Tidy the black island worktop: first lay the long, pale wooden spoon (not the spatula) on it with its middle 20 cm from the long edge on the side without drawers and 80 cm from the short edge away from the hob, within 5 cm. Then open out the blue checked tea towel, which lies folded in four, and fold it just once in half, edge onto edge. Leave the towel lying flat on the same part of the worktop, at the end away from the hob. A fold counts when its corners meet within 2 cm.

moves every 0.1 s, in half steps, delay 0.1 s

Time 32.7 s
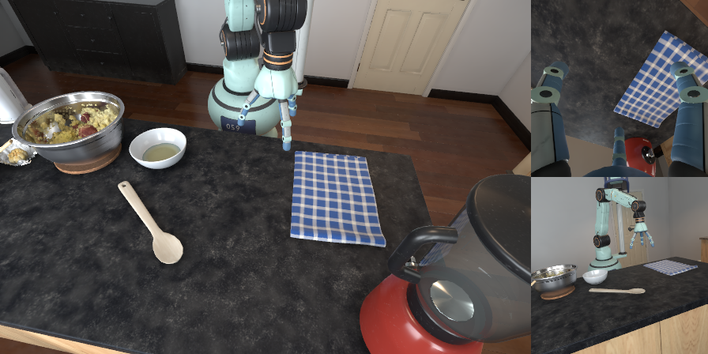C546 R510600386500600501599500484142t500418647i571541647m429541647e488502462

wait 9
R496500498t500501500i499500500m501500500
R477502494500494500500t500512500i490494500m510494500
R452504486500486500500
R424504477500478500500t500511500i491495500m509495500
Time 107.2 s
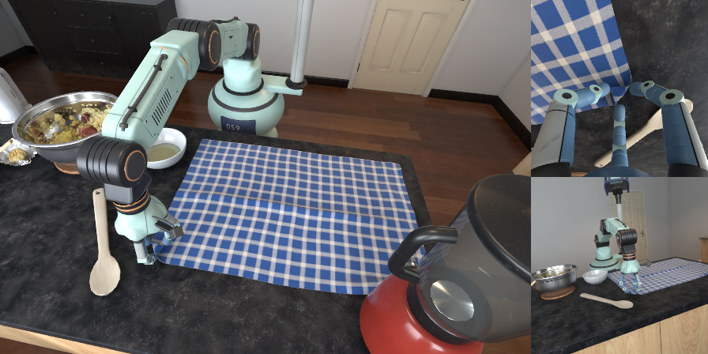C546 R445637324500600498418499443033t500476647i521512646m478512646e464561409

R500484500501456502500
R499490498501442502500
R500492500503432501500
R501492502503430501500
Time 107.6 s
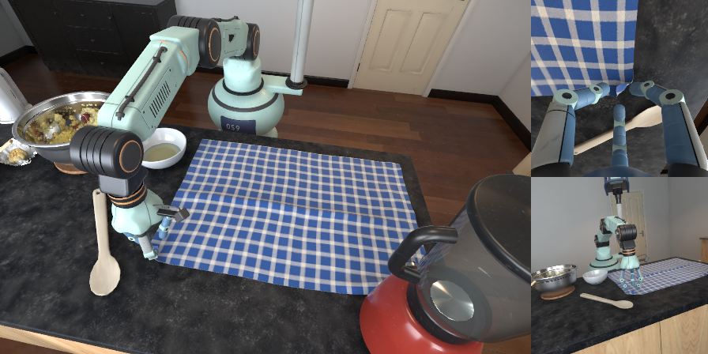C546 R445634324500600499443499418033t500476647i521512646m478512646e464561409

R500494500502432499500
R500494500502436499500
R500496500501442502500
R500494500501456502500
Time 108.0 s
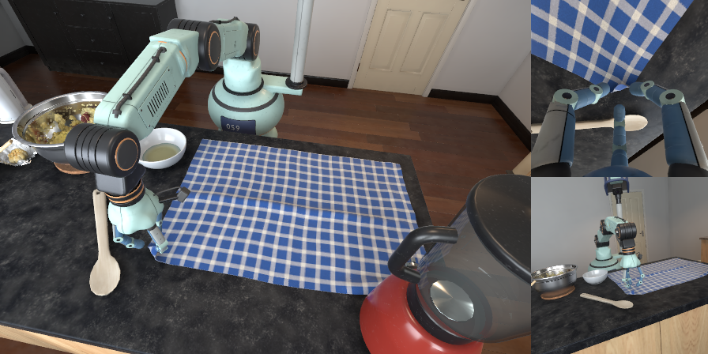C546 R445633324500600500490500400033t500476647i521512646m478512646e464562409

R500496500500470500500
R500498500500486500500
R500498500500496500500
R500500500
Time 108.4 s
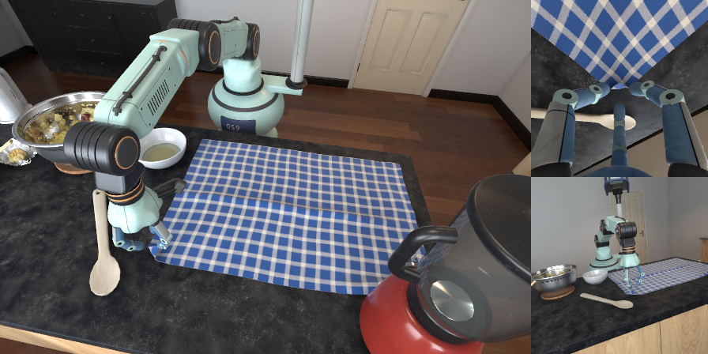C546 R445632324500600500510500400033t500476647i521512646m478512646e464562409

hold
R500504500
R498514501
R496526501
R494532499
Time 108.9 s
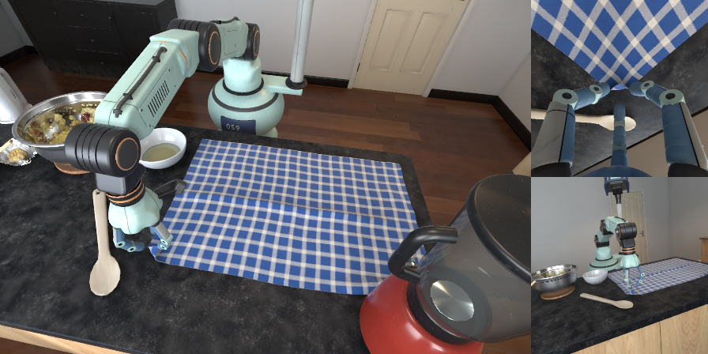C546 R445633324500600500509500400033t500476647i521512646m478512646e464563409

R494534499
R496532501
R496528501
R497516499
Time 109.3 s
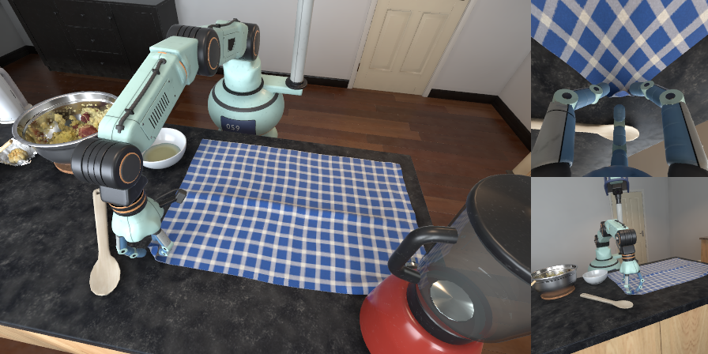C546 R443641324500600500509500400033t500476647i521512646m478512646e463566408

hold
hold
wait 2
R500502500
R500504500
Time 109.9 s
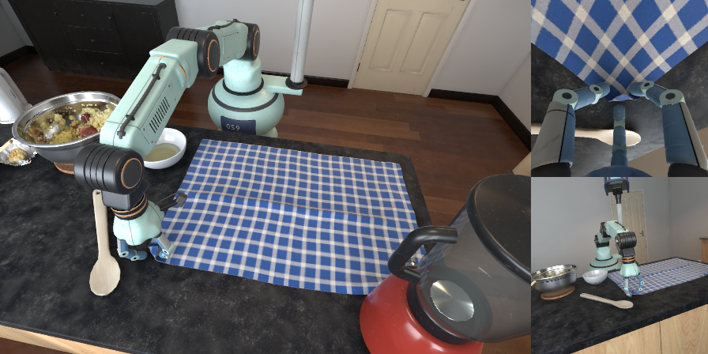C546 R443643324500600500509500400033t500476647i521512646m478512646e463566408

R500506500
hold
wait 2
Rt500505500i496498500m504498500
hold
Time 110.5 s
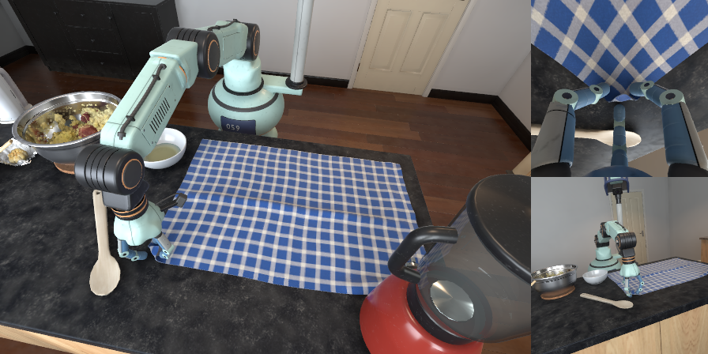C546 R443643324500600500509500400033t500476646i521512646m478512646e463567408

R500506500m504498500
Rt500504500i496498500m504498500
Rt500504500i497498500m504498500
Rt500504500i497498500m504498500
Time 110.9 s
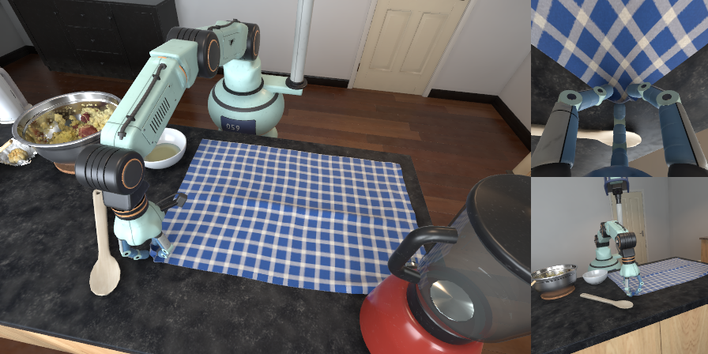C546 R443643324500600500509500400022t500482646i517510646m483510647e463566408

Rt500504500i496498500m505497500
R499504498t500504500i496498500m505497500
Rt500504500i496498500m505497500
Rt500504500i496497500m505497500
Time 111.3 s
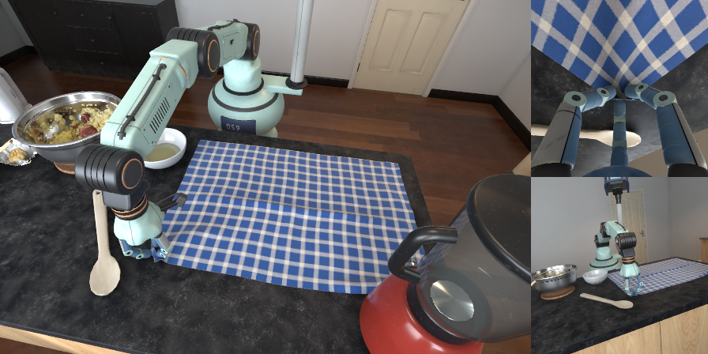C546 R443643324500600500509500400014t500486646i514509647m488507647e463567408

R500506500t500504500i496497500m505497499
Rt500504500i496497500m505497499
Rt500505500i496498500m506496499
R500504500t500505500i495497500
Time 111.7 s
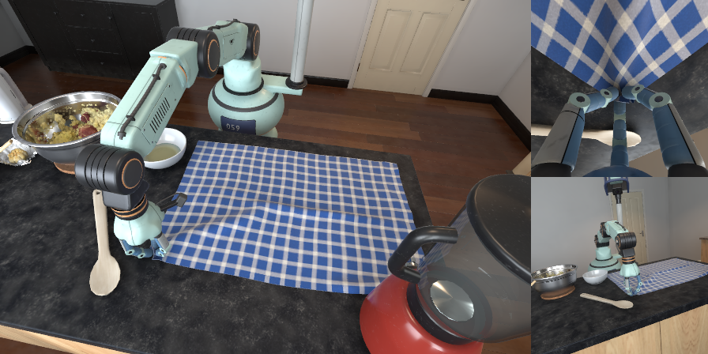C546 R443643324500600500509500400007t500490647i511506647m490506648e463566408

Rt500501500i495497500m502498499
Ri495497499
Ri494496499
Rt500500499i494496499
Rt500511495i487493492m515492491
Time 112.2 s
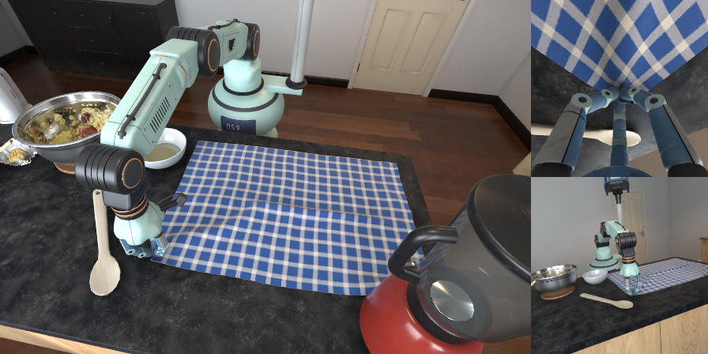C546 R443643324500600500509500400003t500490647i507503648m490505648e463566408

Rt500520489i477488482m526486482
Rt500526483i470484472m535481471
hold
hold
hold
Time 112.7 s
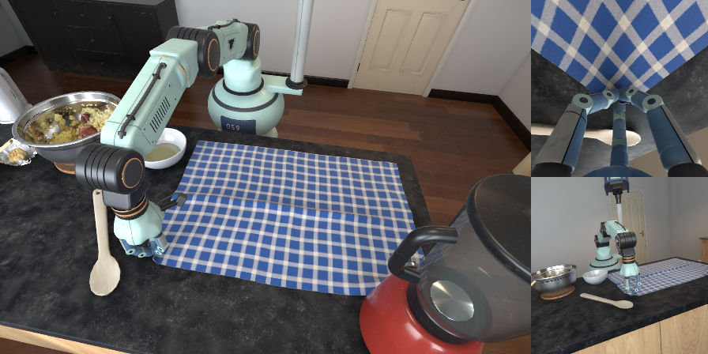C546 R443643324500600500509500400000t500493646i505502646m491505647e463566408

R501482502
R503460505500498500500
R507436510500494500500
R507430514500494500500
R504452509
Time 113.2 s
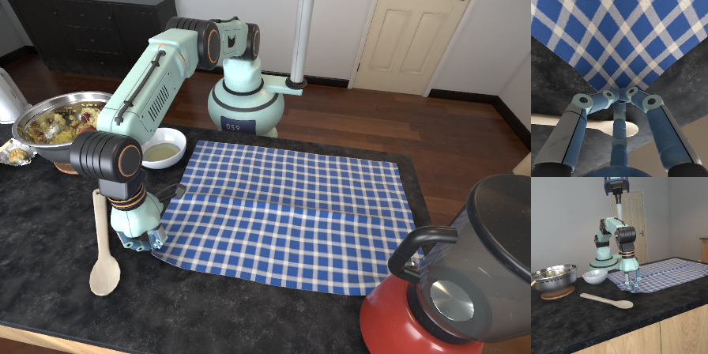C546 R444633326500600499512499401000t500493646i505502646m491505647e464557410

hold
hold
R500500500
hold
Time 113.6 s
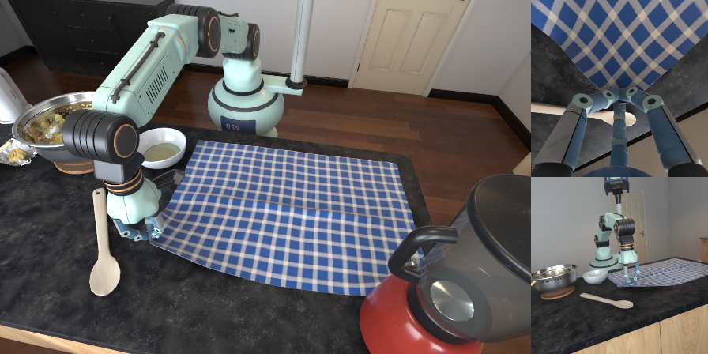C546 R444629326500600499513499401000t500493646i505502646m491505647e464556411

hold
hold
hold
R505466514502494499500
R509432528502486499500
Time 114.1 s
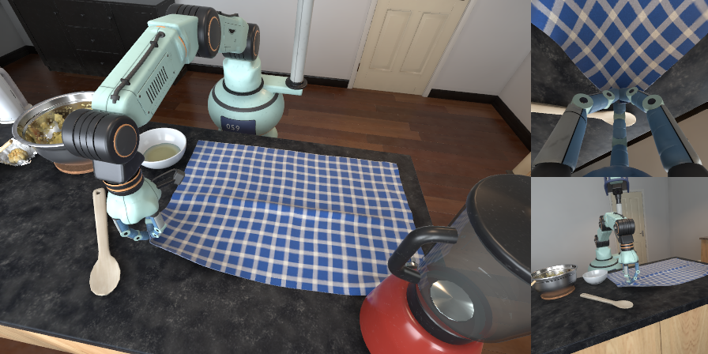C546 R445629326500600499513499401000t500493646i505502646m491505647e464556411

R511422538500484500500
R511428545501482502500
R513432552503480501500
R514436556502478499500
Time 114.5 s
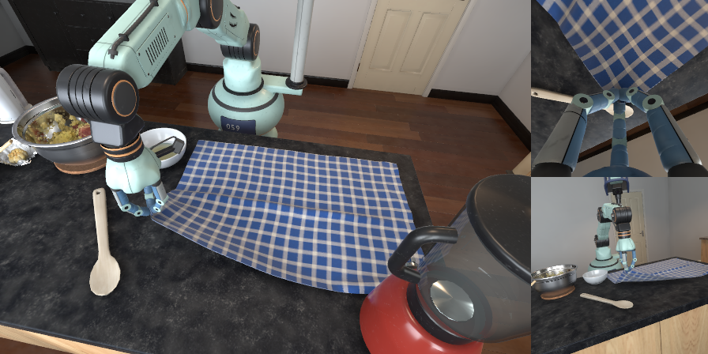C546 R447613334500600500524500403000t500493646i505502646m491505647e466540418

R513442561502478499500
R513448569502480499500
R515456572502482499500
R514462575501482502500
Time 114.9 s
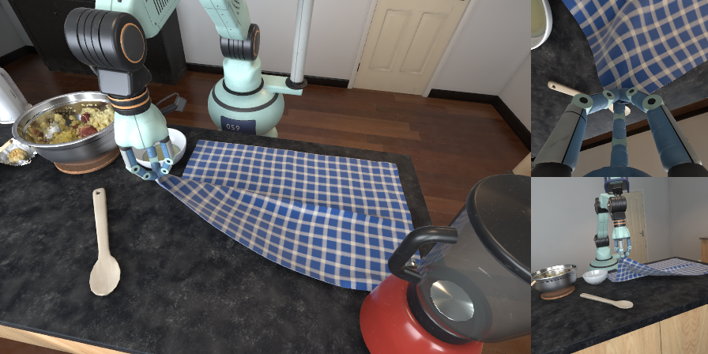C546 R450600348500600500540500408000t500493646i505502646m491505647e469523431

R515470579501484502500
R514480582502484499500
R514488582502484499500m533482472
R515496584502484499500
